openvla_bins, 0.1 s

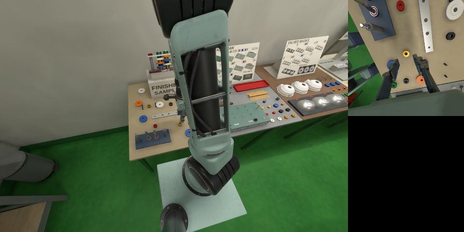R 42 2 722, 0 57 82, -23 -80 55, 48. Base. Camera 704, 0 -56 -83

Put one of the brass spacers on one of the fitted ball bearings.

128 131 133 128 128 128 89 128 128 128
